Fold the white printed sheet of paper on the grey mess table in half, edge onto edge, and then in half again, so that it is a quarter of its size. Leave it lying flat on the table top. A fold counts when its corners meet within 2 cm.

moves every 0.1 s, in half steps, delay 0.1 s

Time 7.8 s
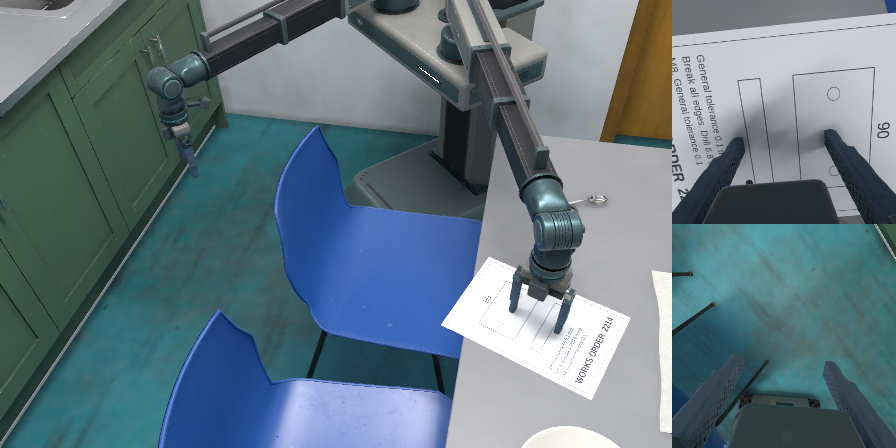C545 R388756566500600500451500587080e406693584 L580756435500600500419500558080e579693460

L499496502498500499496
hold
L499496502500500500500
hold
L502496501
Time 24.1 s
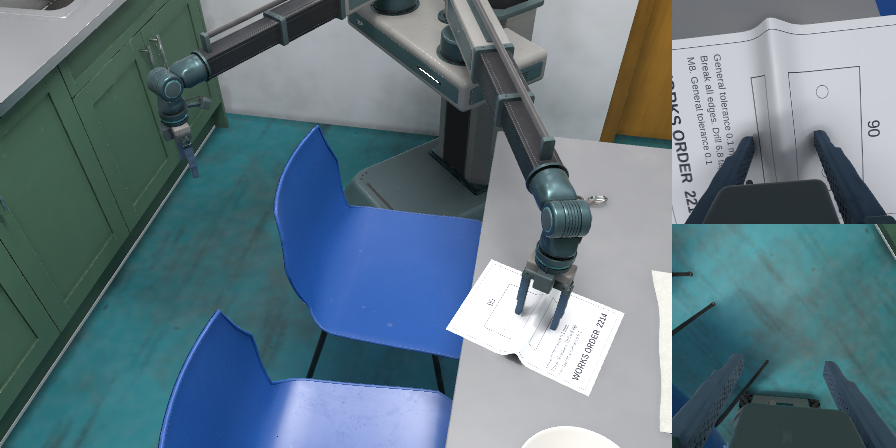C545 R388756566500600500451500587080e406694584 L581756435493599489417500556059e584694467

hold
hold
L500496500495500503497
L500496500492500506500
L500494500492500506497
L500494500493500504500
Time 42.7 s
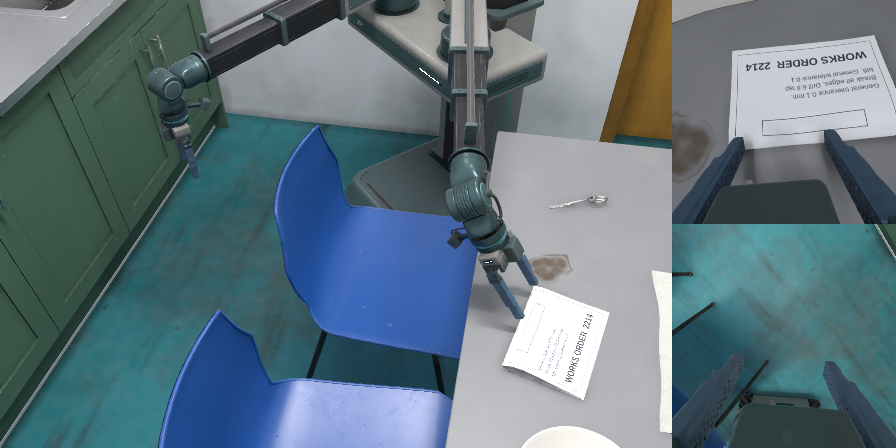C545 R388756566500600500451500587080e406693584 L577746440548584474452500412079e550693482

L500494502
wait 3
L495498491502500502460
L489500478502500502460
L483502463503500505460
L478504454503500507460
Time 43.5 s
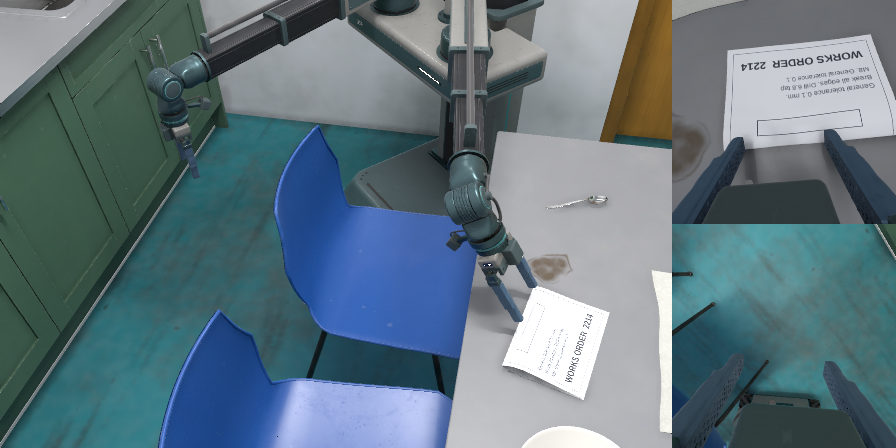C545 R388756566500600500451500587080e406693584 L575747437547585475452500412067e549693476

L475504448503500508460
L475504450503500507464
L475504450503500507500
L478506454505498509500
L486516472509498520500
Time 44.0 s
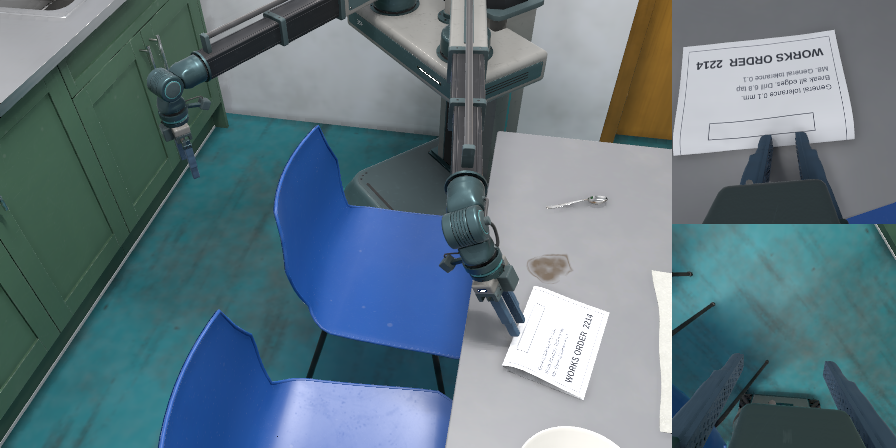C545 R388756566500600500451500587080e406693584 L568749423542588478453500412009e546693461

L496524489514500530500
L502524500517500535500
L502518502519500535500
L500510502516500529500
L502504500511500522500
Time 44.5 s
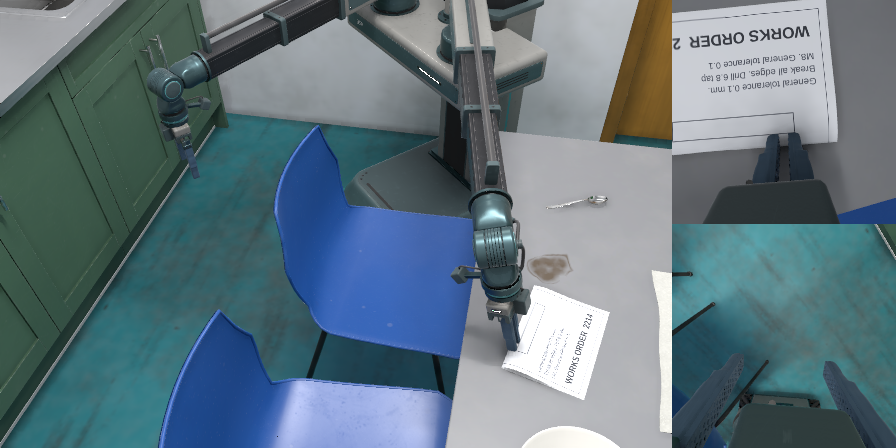C545 R388756566500600500451500587080e406693584 L567755420519598490453500412008e557693452

hold
L500500500501500504500
hold
hold
L502500500500500500540
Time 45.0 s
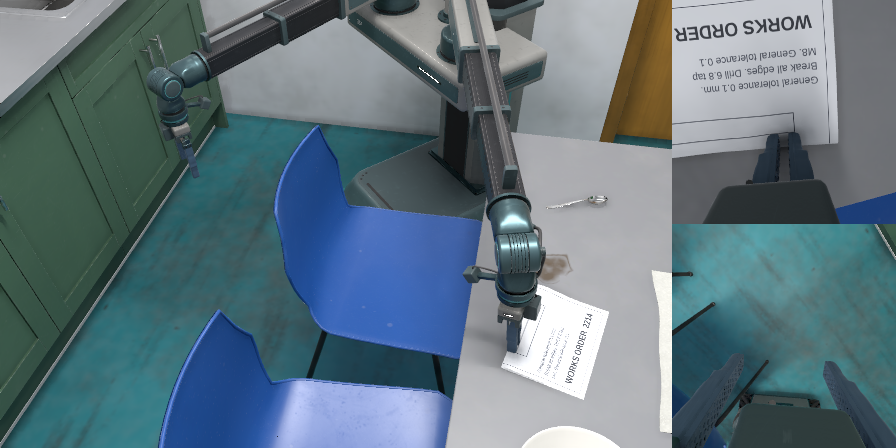C545 R388756566500600500451500587080e406693584 L567756420509599495453500412008e563693449

L502500500500500500540
L502500500500500500540
L502498500500500498540
L502498500500500498540
L502498502500500498540
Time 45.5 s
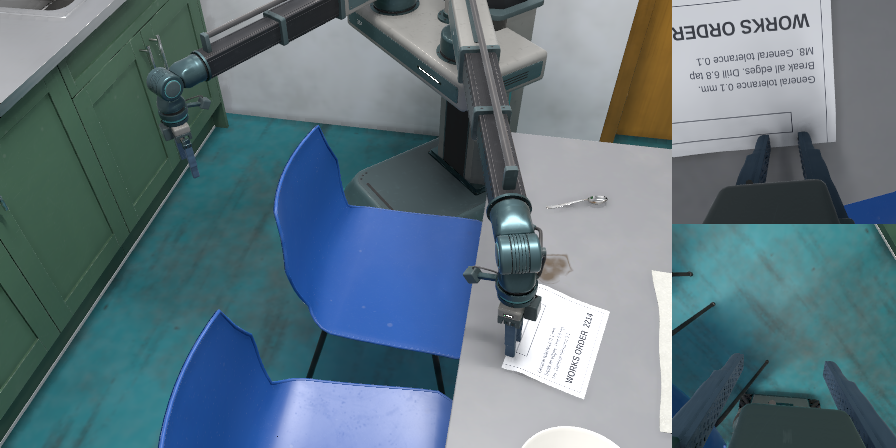C545 R388756566500600500451500587080e406693584 L567756421509599496453500412034e563693448

L500498500498500500538
hold
hold
hold
hold
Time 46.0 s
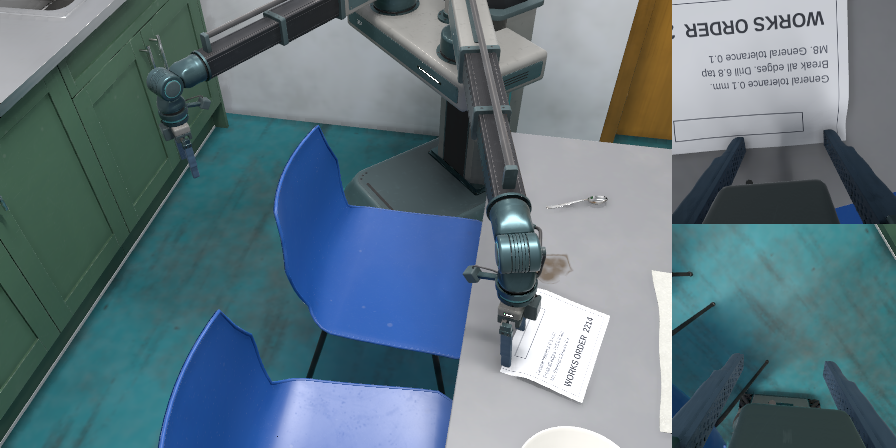C545 R388756566500600500451500587080e406693584 L567756421509599495453500412078e563693449

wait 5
L502498500497500493500
L502494500492500485500
L502488500486500474500
L502476500481500463500
L505466507479500461500
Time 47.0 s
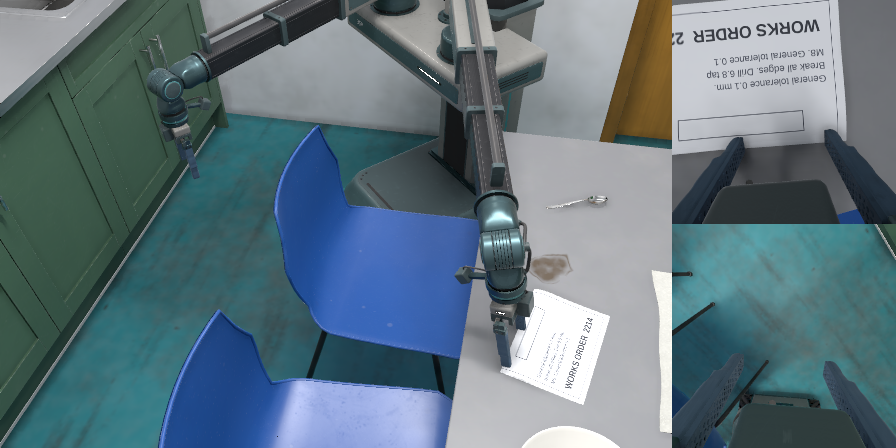C545 R388757566500600500451500587080e406694584 L567754420525596487453500412080e554694454

L516464514483500467500
L531472525487500478500
L541482534
L543490537
L536492530498500498500
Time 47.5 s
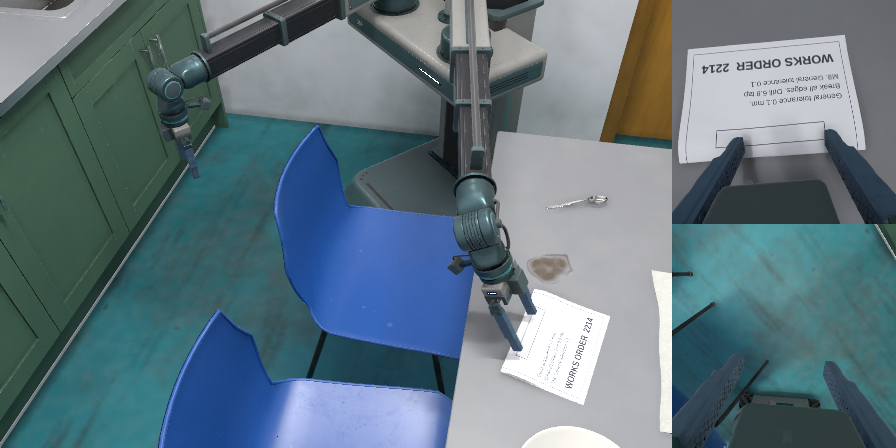C545 R388756566500600500451500587080e406693584 L574749426541589478453500412080e551693464

L524494518
hold
hold
L500496502
hold
L502498500502500502500
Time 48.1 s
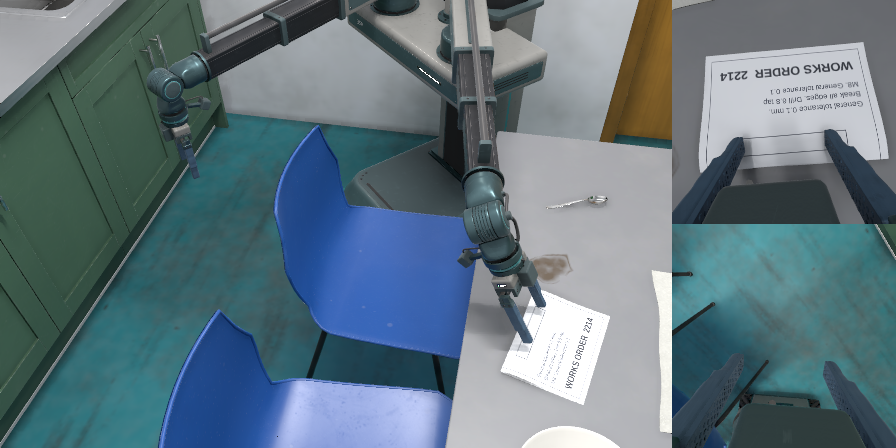C545 R388756566500600500451500587080e406693584 L578749429542588478453500412080e555693468

L503506494505500509500
L506514489510500518500
L508518485513502524500
L508518489514502528500
L503516494516500531500
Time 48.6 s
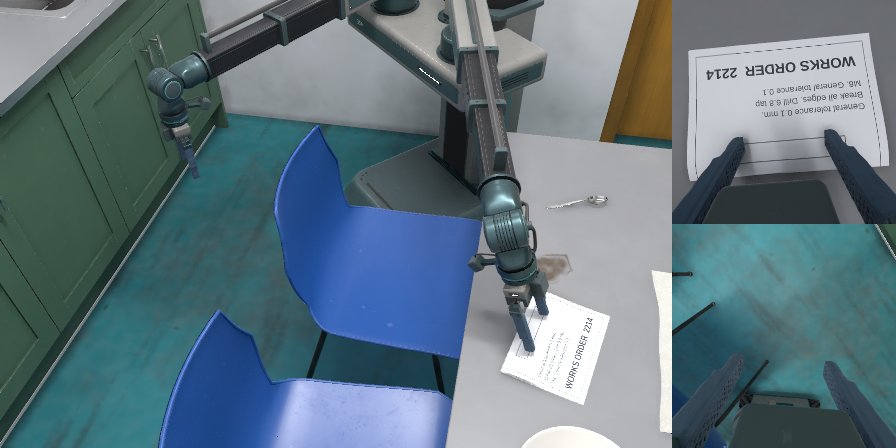C545 R388756566500600500451500587080e406693584 L579753426529594484452500412080e561693462

L500512500516500531500
L502508502516500529500
L501502504514500526500
L502502502511500522500
L502502502508500513500
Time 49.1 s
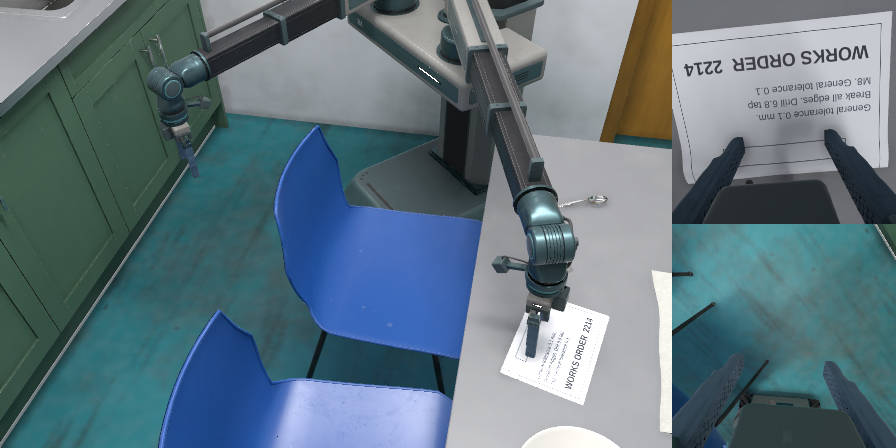C545 R388756566500600500451500587080e406693584 L579756425504600498452500412080e575693452

L502502502503500507500
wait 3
L502500502500500500490
L502500502500500500490
L502500502500500500490
hold
hold
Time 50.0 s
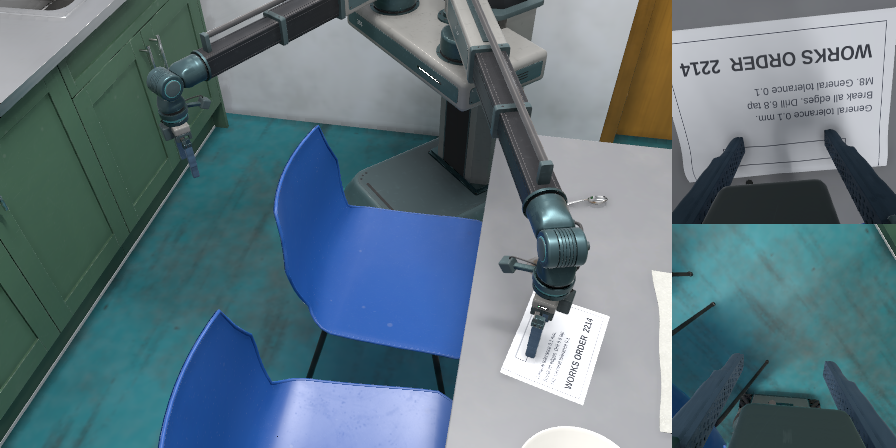C545 R388756566500600500451500587080e406693584 L579756425500600500452500412080e579693450

L500500500500500500490
L500500500500500500490
L500500500500500500490
hold
hold
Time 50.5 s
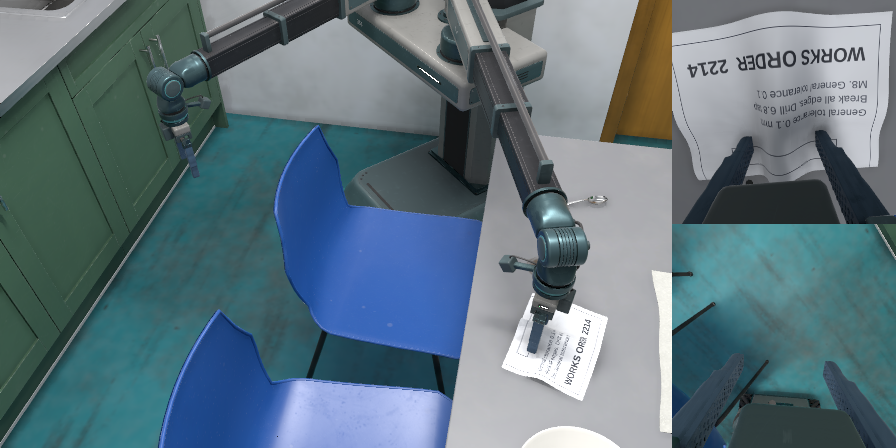C545 R388756566500600500451500587080e406693584 L579756426500600500452500412062e579693450

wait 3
L500500500500500500505
hold
L500500498500500500497
hold
L500500500500500500490
hold
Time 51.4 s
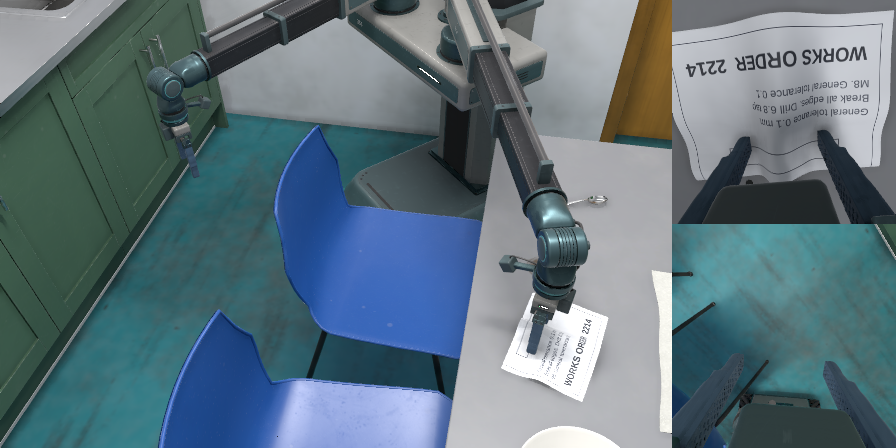C545 R388756566500600500451500587080e406693584 L579756426500600500452500412062e579693450

hold
L500500498
L500500498497500495500
L500500498494500489500
L500498498490500482500
L500496498489500480504
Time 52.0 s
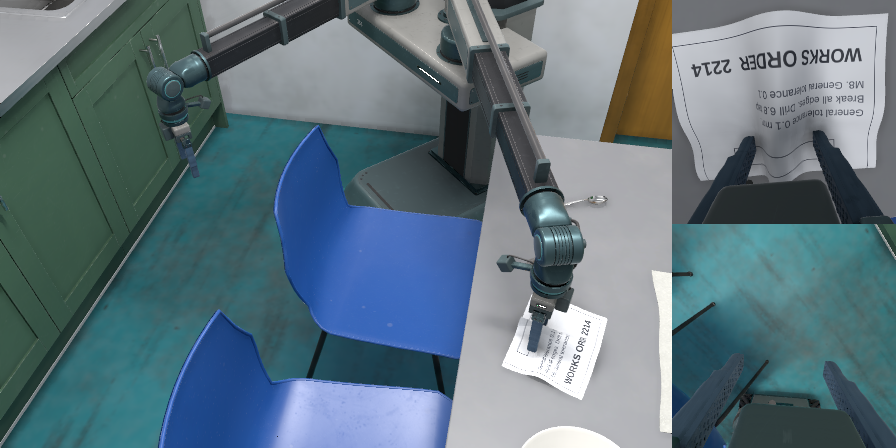C545 R388756566500600500451500587080e406693584 L579756426503600498452500412057e577693452

L500496498490500482500
hold
hold
L502496500498500498504
L502496500498500498495
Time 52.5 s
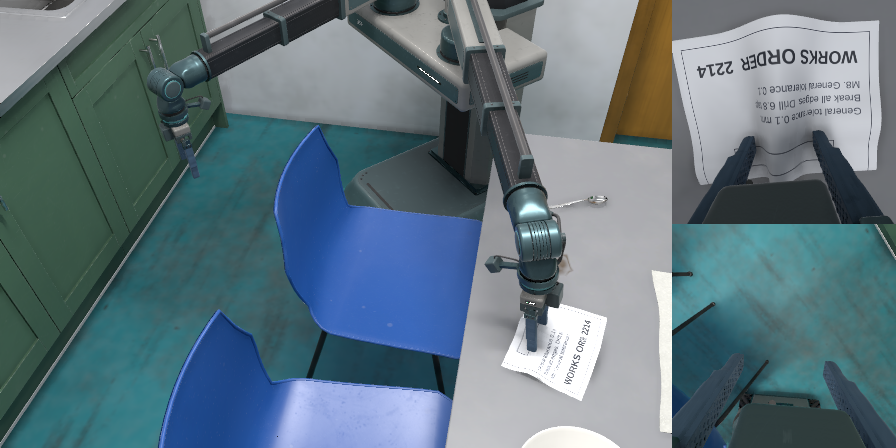C545 R388756566500600500451500587080e406693584 L579756426513599493452500412060e571693455

hold
hold
hold
hold
hold
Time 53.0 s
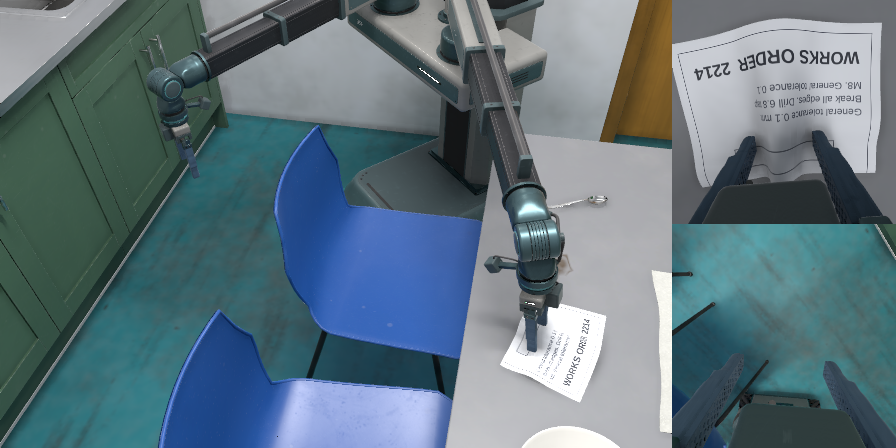C545 R388756566500600500451500587080e406693584 L579756426514599492452500412056e571693455

L502496500498500498497
L502494500497500493500
L502494502495500493497
L500494502497500493500
L500492502497498495497
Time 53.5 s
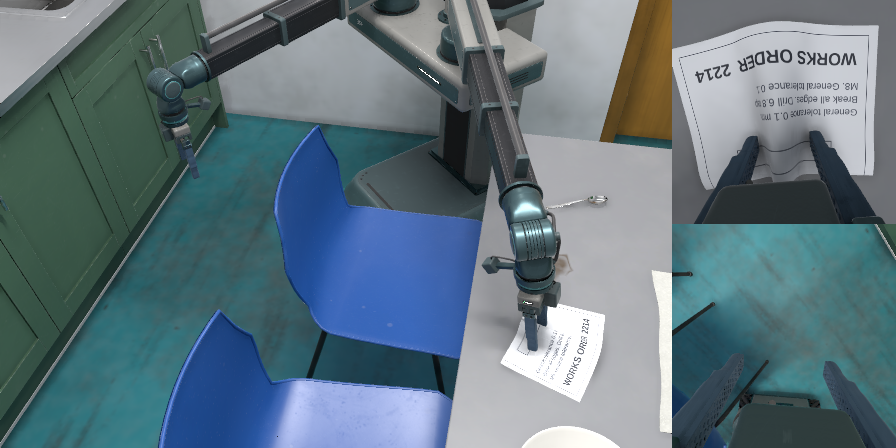C545 R388756566500600500451500587080e406693584 L580755425517598491452500412050e570693456

L500492502497500495500
L501492504497500495497
L502492502497500493500
L502492502497500493497
L500492502497500495500
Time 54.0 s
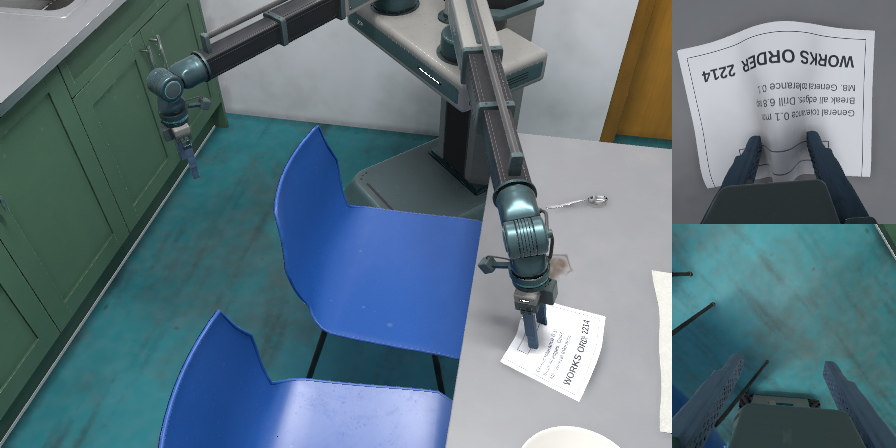C545 R388756566500600500451500587080e406693584 L580755425522597488452500412042e567693458

L500492502497500495497
L502492502497500493500
L502490502497500493497
L500490502497500495500
L500490502497500495497
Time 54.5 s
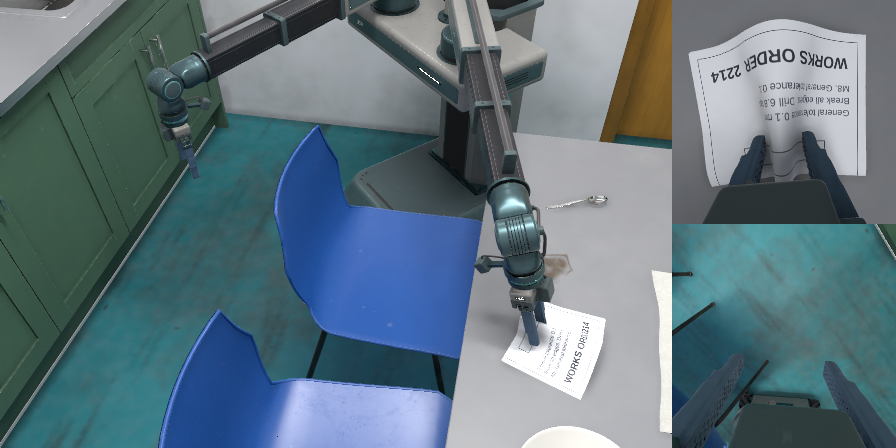C545 R388756566500600500451500587080e406693584 L580754426526595486452500412036e565693460

L500490502497500493500
L500490502497500493497
L502490502497500493500
L502490502497500495497
L502490502495500493500
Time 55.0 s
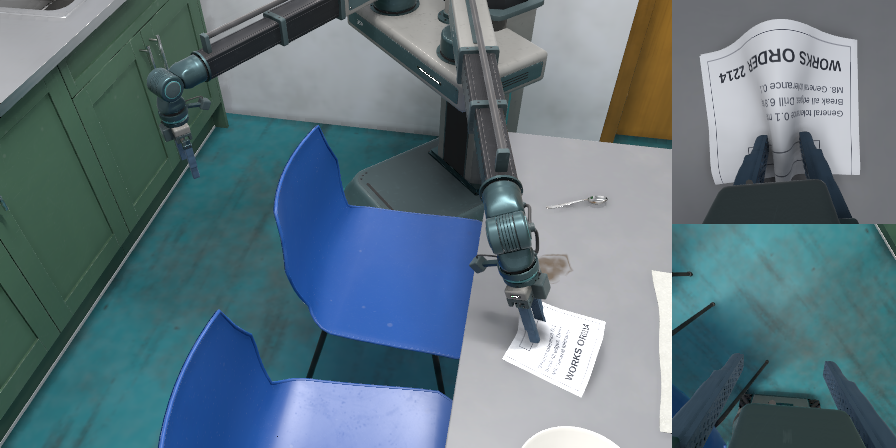C545 R388756566500600500451500587080e406693584 L580753426531594483452500412027e562693461

L500488502495500493497
L500488502497500493500
L502490500497500495497
L500490502497500495500
L500490502497500493497
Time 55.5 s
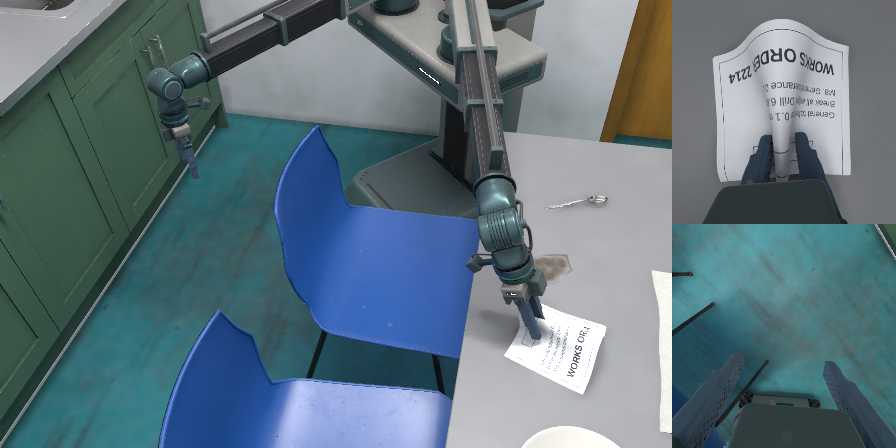C545 R388756566500600500451500587080e406693584 L580751425536591480452500412021e559693463

L500490502497500493500
L500492502498500498497
hold
L502494502500500500497
hold
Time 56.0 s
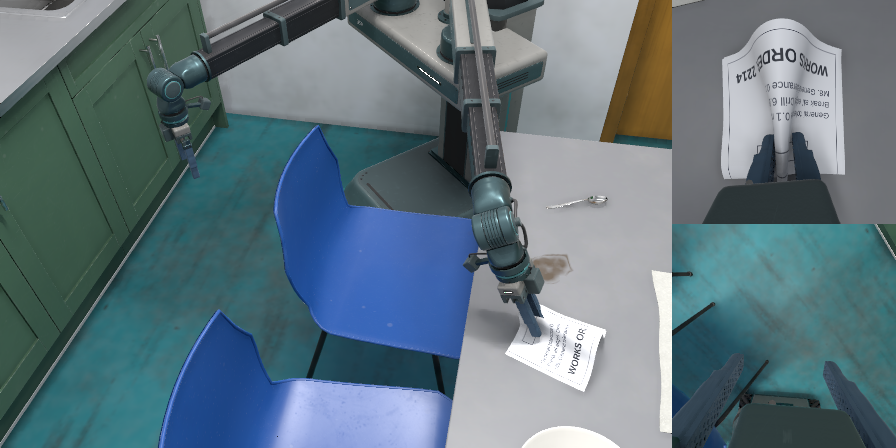C545 R388756566500600500451500587080e406693584 L579750425539590479452500412013e557693464

L502494502500500500497
L500494502500500500496
L500494502500500500497
L502496502498500502500
L502494502491500505497
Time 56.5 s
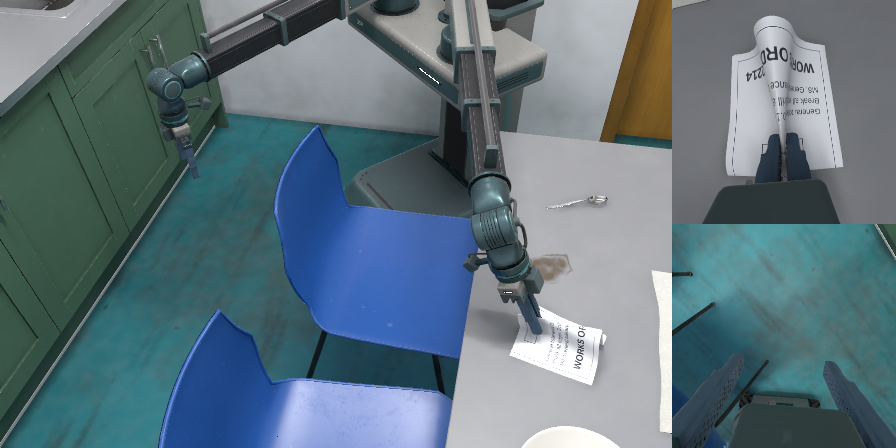C545 R388756566500600500451500587080e406693584 L579750425539590479452500412005e557693464

L502494502482500510500
L500490502474500514500
L500484502467500519500
L500476502461500521500
L502468502461500521504
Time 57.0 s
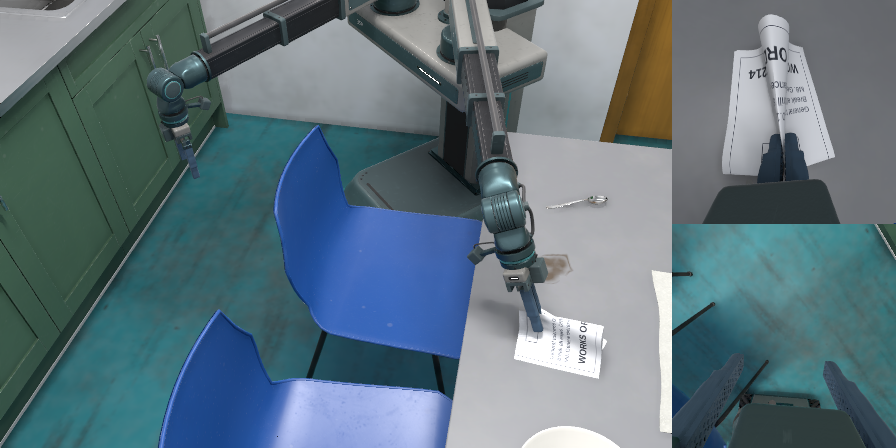C545 R388756566500600500451500587080e406693584 L579749425529587460454476415002e562693474

L502462502461500521500
L500456502460500523500
L492450503460500523500
L481444505461500521500
L469438506461500521500
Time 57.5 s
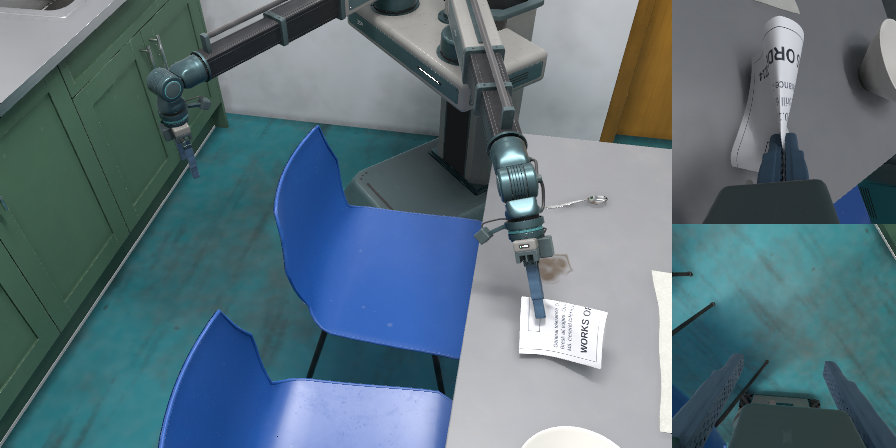C545 R388756566500600500451500587080e406693584 L578739426513572432462440430002e570693492

L463436507463502521500
L467444505469502516500
L477456505476500511500
L488474502487500506500
hold
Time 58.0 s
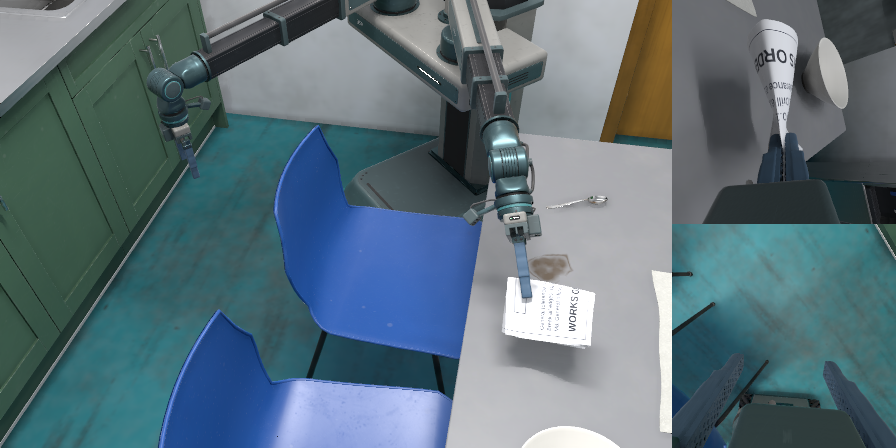C545 R388756566500600500451500587080e406693584 L570726426504552414472418449002e569693505

L502494502
hold
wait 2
L501506504507500497500
L503518507513500494500
L505530509520500489500
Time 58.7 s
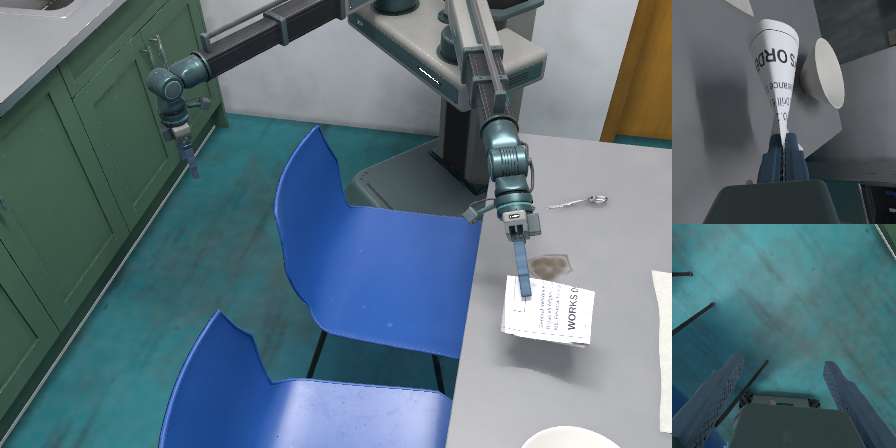C545 R388756566500600500451500587080e406693584 L571727427504553415472419449002e569693505

L506538511526500488500
L508542517528500486500
L511540522529500484500
L514536528529500484500
L516534531529500484500
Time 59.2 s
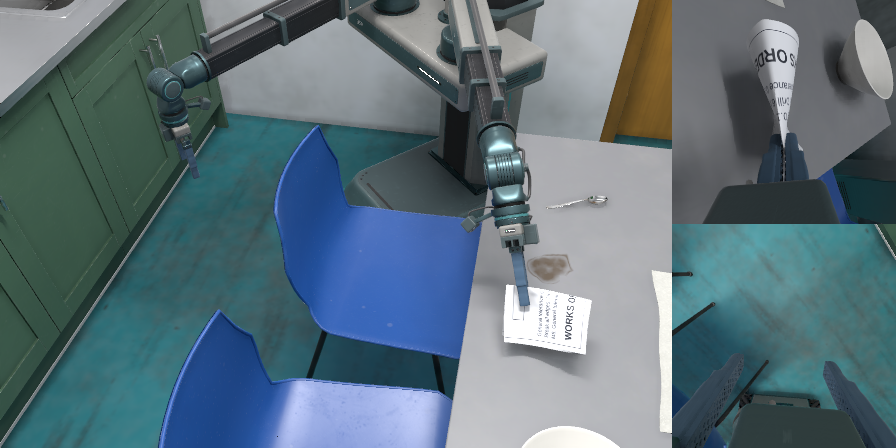C545 R388756566500600500451500587080e406693584 L572737430511569428463436433002e566693500

L516530531529500484500
L514526526528498486500
L511520522524498489500
L508512515518500490500
L504504511
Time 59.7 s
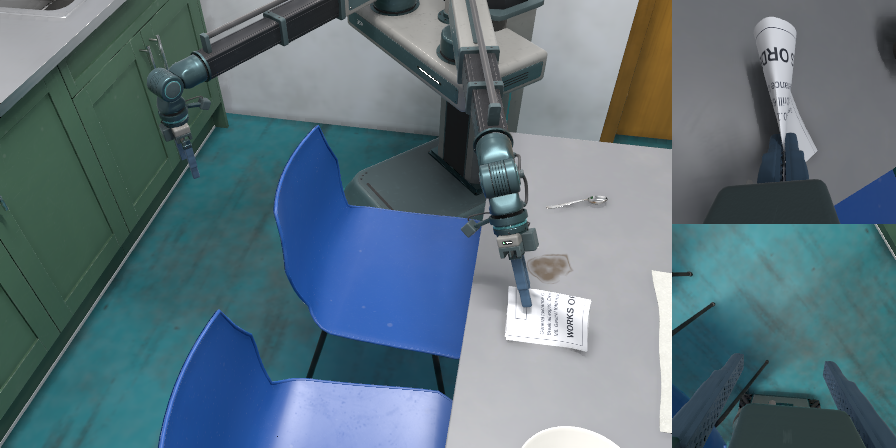C545 R388756566500600500451500587080e406693584 L576745436522582447457460420002e564693495

hold
L502496502500500500500
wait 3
L502496502500500500540
L500496502500500500540
L500496502500500500540
L500496502500500500540
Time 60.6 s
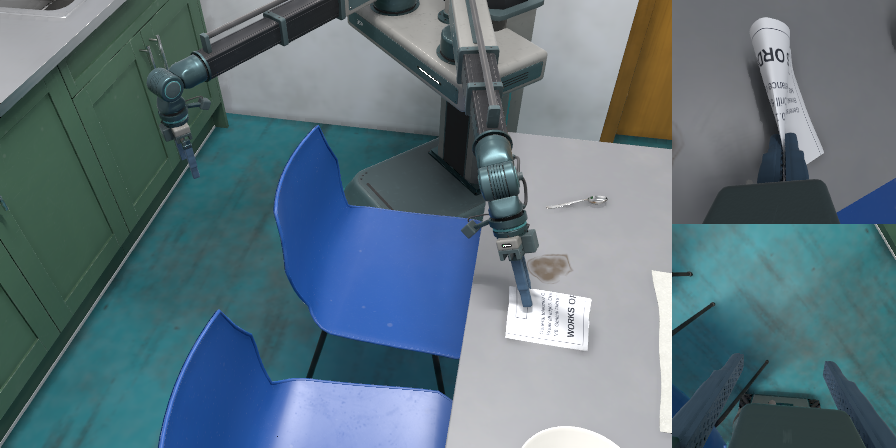C545 R388756566500600500451500587080e406693584 L576746437523584451455464418002e563693494

L502496502500500500540
L502494502500500500540
L502494502500500500540
L500494502500500500536
hold
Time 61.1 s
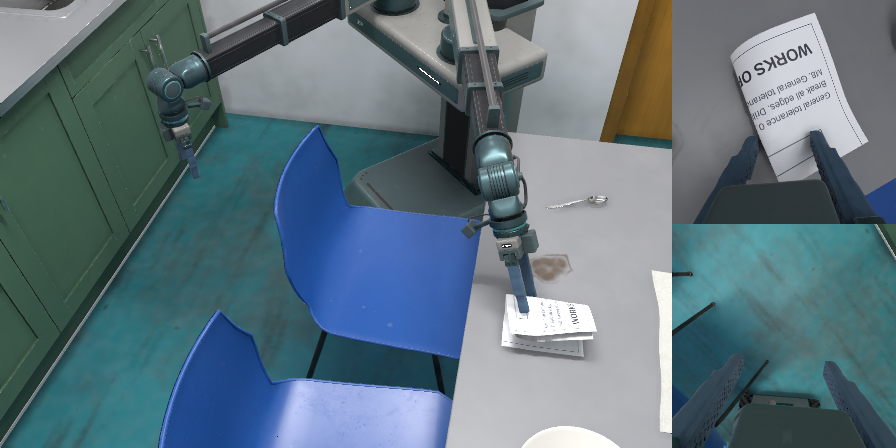C545 R388756566500600500451500587080e406693584 L576746437523584451455464418058e563693494

hold
hold
hold
L503494507498500502500
L506492513495500503500
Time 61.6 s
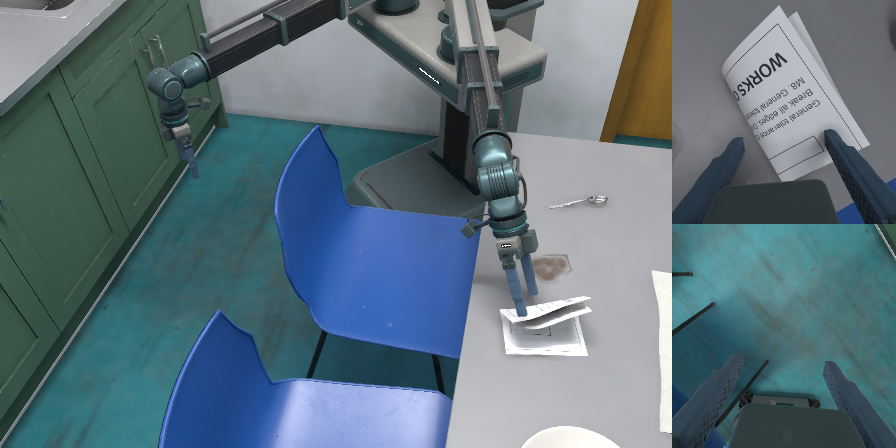C545 R388756566500600500451500587080e406693584 L576746437524584451455464418080e563693494

L513490524493500503500
L517486533489500504500
L517488535490504513500
L514496530493510523500
L513498522495516532500
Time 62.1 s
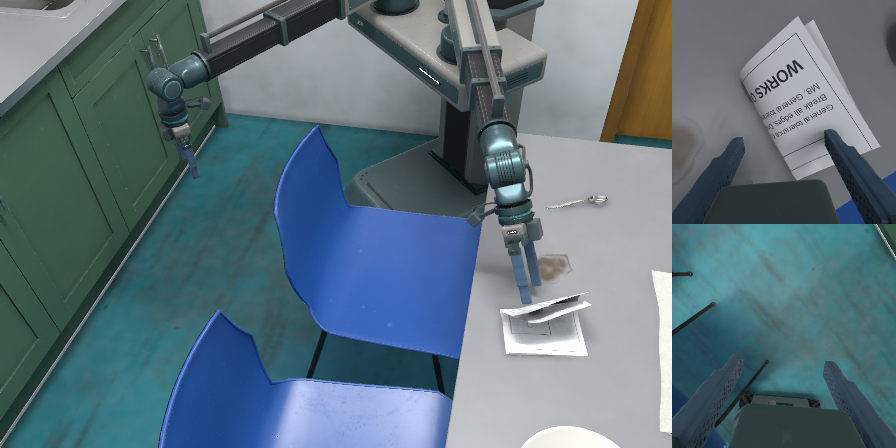C545 R388756566500600500451500587080e406693584 L579745443519581445457457421080e568693503

L512496518497518536500
L510492518499520536500
L510486518499520536500
L508480515497518534500
L506480513498514528500
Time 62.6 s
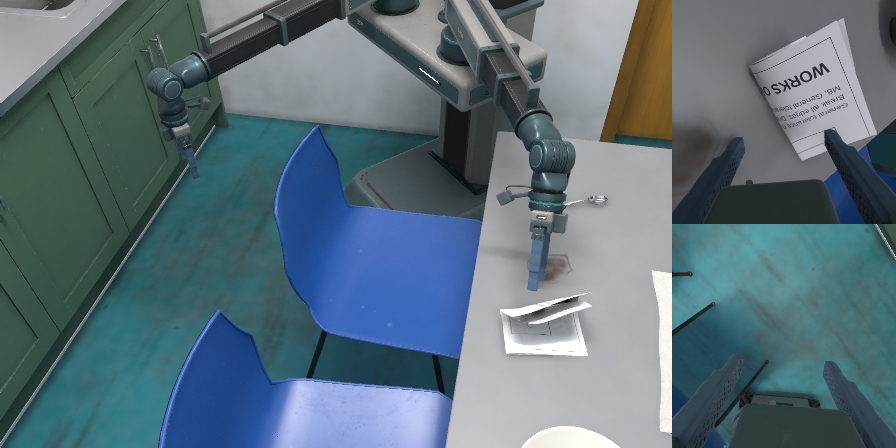C545 R388756566500600500451500587080e406693584 L582744448485580443460442429080e588693509

L503484508496518512500
L501490504491526493500
L500494502485538476500
L498496500479552461500
L498496498474562454500
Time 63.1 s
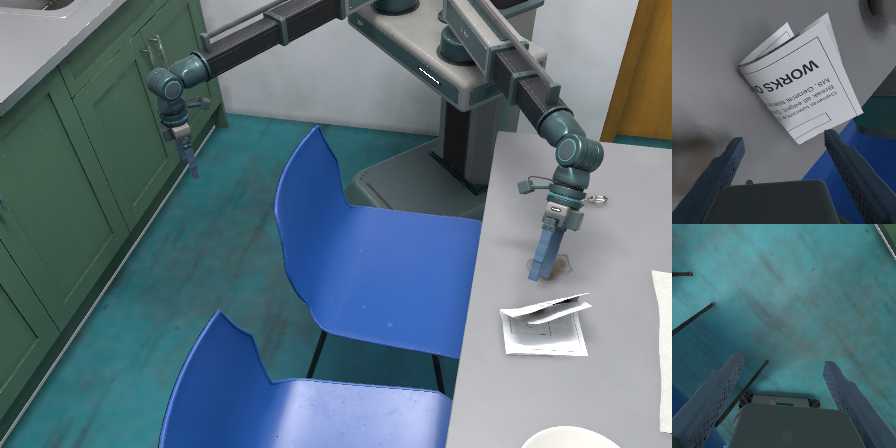C545 R388756566500600500451500587080e406693584 L583742449469576443448437443080e597693510

L498496498473566452500
L498496498473566452500
L498496498473566452500
L496496497473566452500
L496496497473566452500
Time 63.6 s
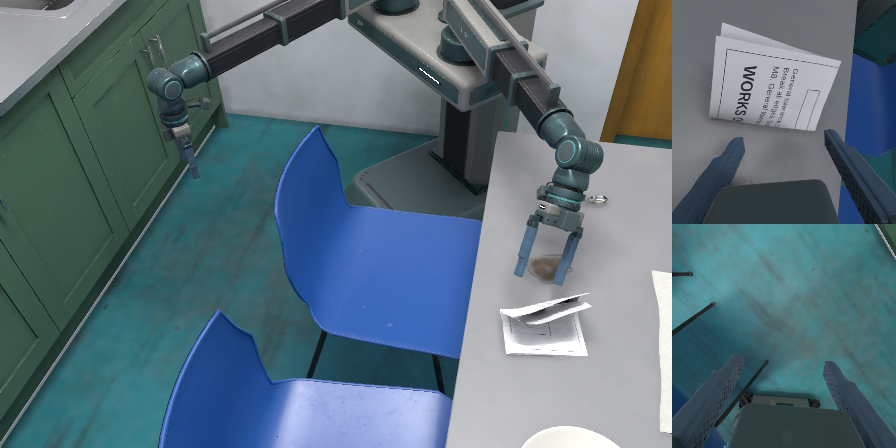C545 R388756566500600500451500587080e406693584 L582742448469576443406466506080e597693508

L498496498476558456500
L500496500481546465500
L500496502487528478500
hold
L500496502498502498500
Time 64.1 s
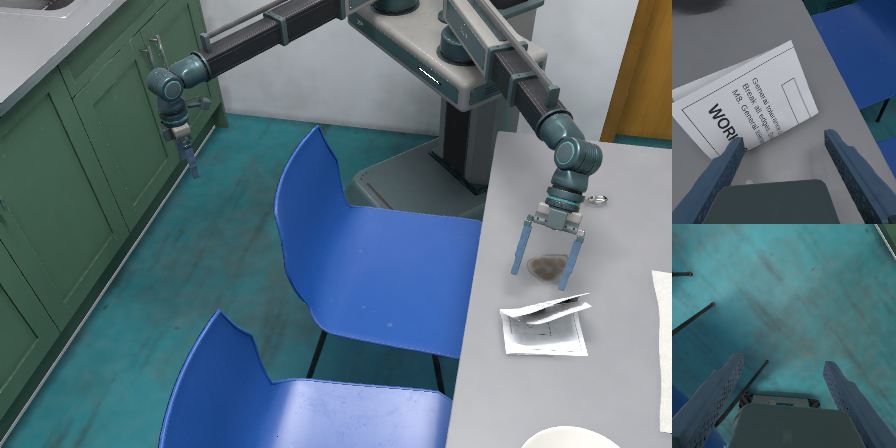C545 R388756566500600500451500587080e406693584 L582742447469576443412499547080e596693508

hold
hold
L500500500502494500460
L497504495506486499460
L493510491510478497460
L492512489512472498500
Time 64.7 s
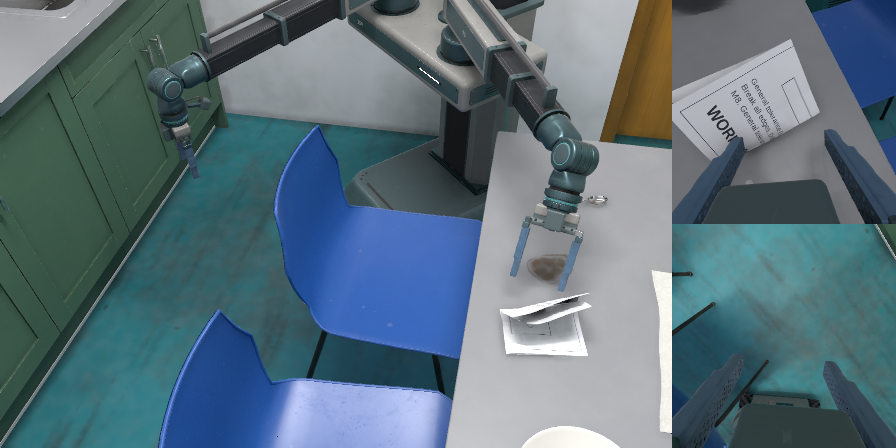C545 R388756566500600500451500587080e406693584 L581743447472578444410499544080e594693507

L492512487513470496460
L492512487513470496460
L490512486513468496461
L492512489513470496500
L492514489517472496500
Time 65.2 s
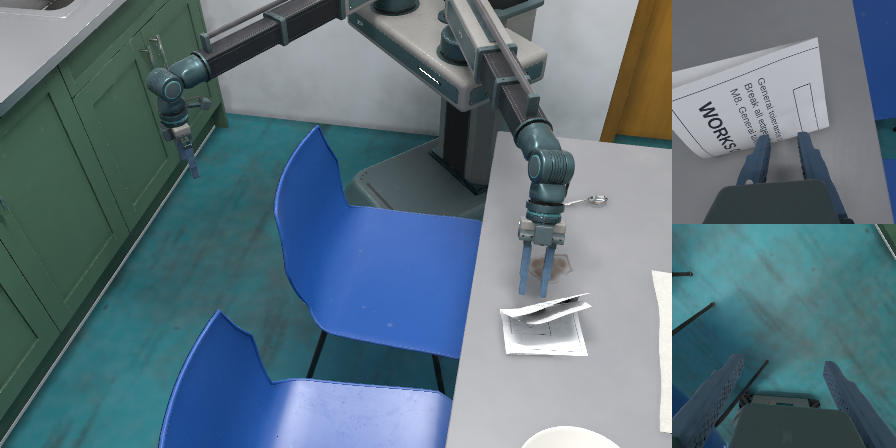C545 R388756566500600500451500587080e406693584 L579747443489585448402499518019e583693501

L494516489519478497500
L497520492525486498500
L499522496531496498500
L501520496535500499500
L501516496533500499500
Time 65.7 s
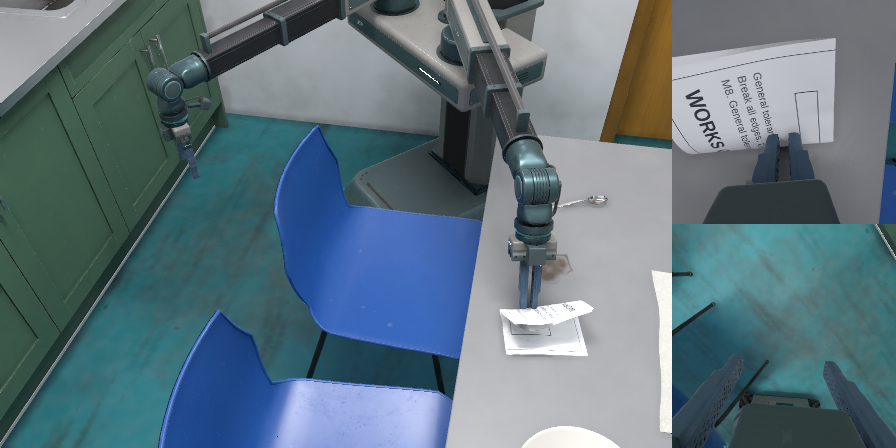C545 R388756566500600500451500587080e406693584 L577752440500594465400500501009e577693487

L500510498528500500500
L500504498520500501497
L502500500512500502500
L500500500504500501500
L500498500500500500505
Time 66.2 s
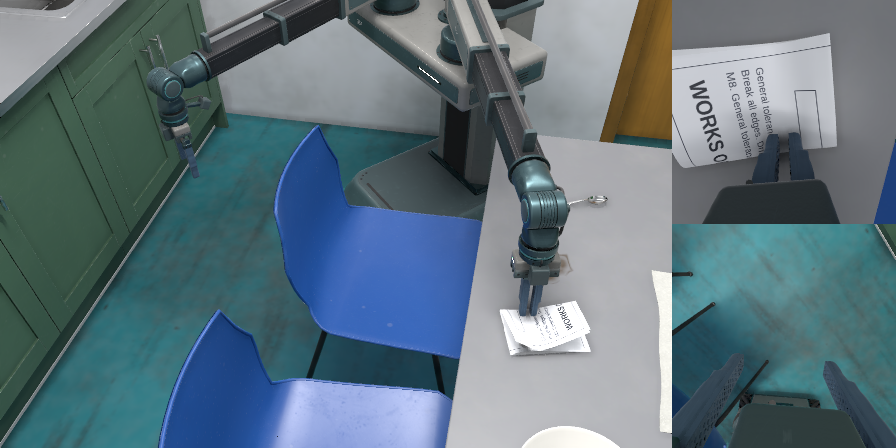C545 R388756566500600500451500587080e406693584 L578755439500599486400500501003e577693472

hold
hold
hold
hold
hold
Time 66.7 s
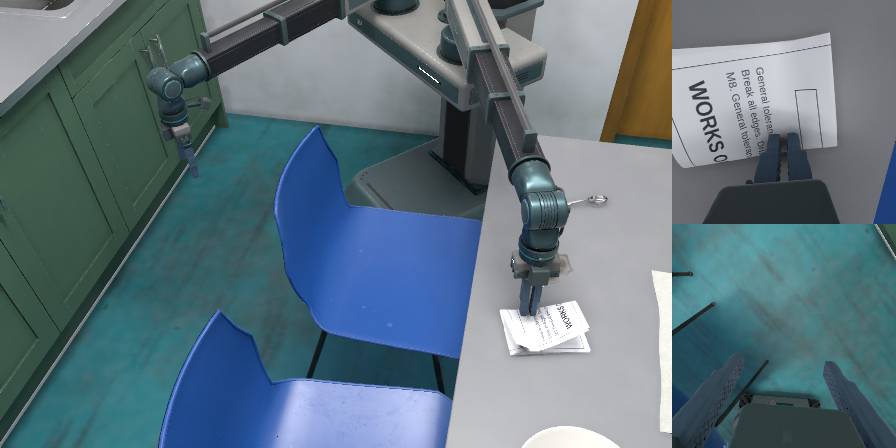C545 R388756566500600500451500587080e406693584 L577755439500599486400500501006e577693473

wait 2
L500498500500500500540
L500498500500500500540
L500498500498500502540
L500498500498500502540
L500498500500502500540
L502498498500502500540
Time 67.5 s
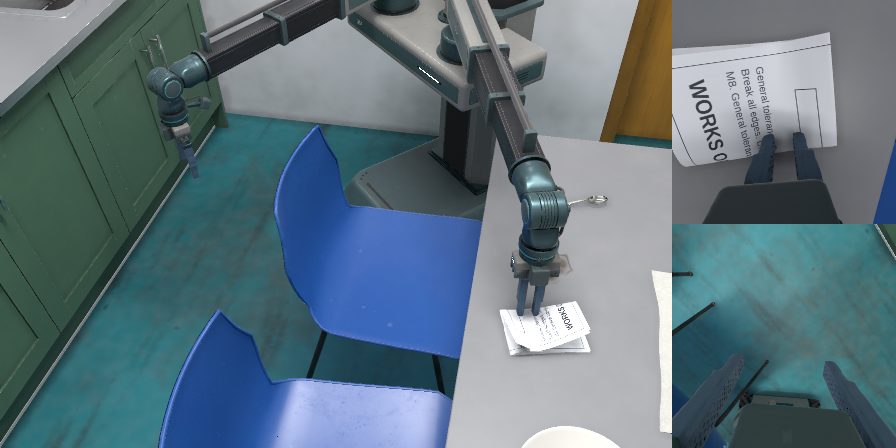C545 R388756566500600500451500587080e406693584 L577755439500599486400500501025e577693473

L502498498498500500540
L500498498498500500536
hold
hold
hold
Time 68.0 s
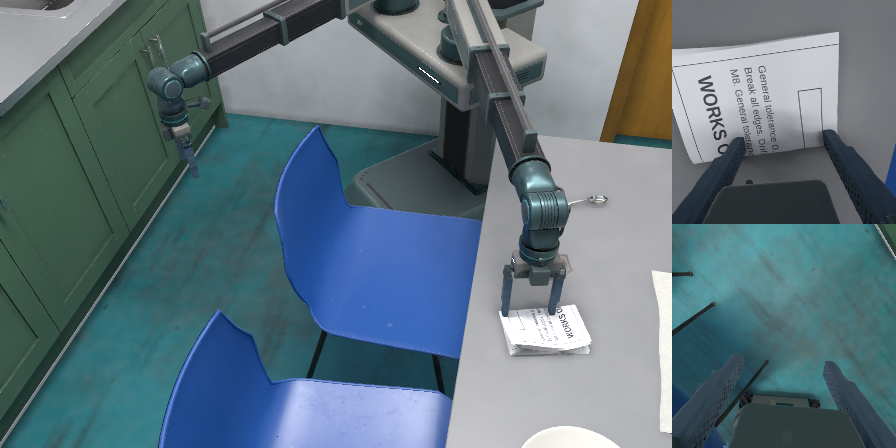C545 R388756566500600500451500587080e406693584 L578756439500599486400500502078e577693473

hold
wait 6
L500496500492500501500
L498492500482500499500
L498484500470500498500
L502474502464500499500
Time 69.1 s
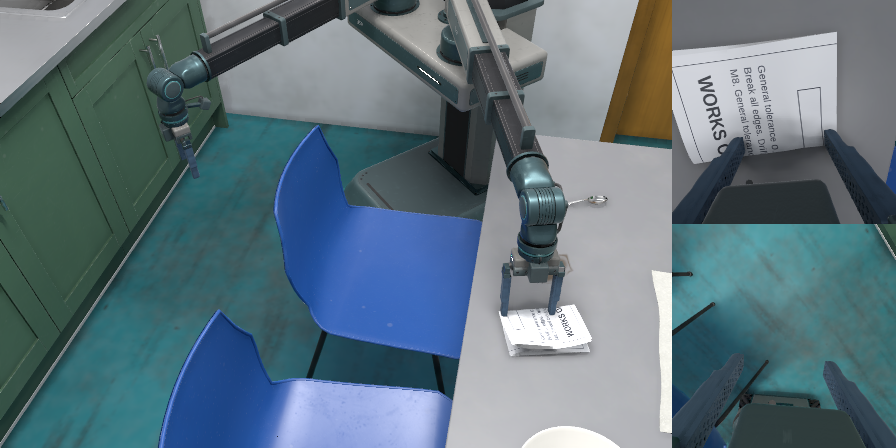C545 R388757566500600500451500587080e406694584 L577755439501597476400501501080e576694479

L513470508466498499500
L525472510472496500500
L537476511480496501500
L543482510486494502500
L537486509490494503500
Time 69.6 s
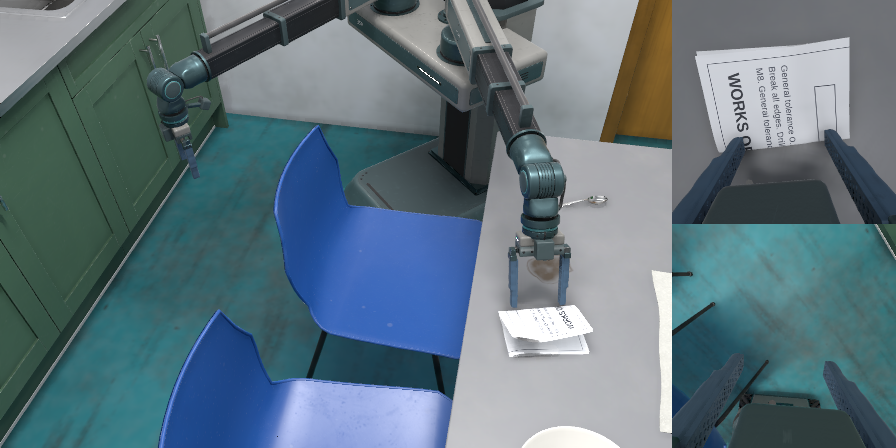C545 R388756566500600500451500587080e406693584 L584750441502589455400501498080e581693494

L527488508492496501500
L515490506
hold
hold
hold
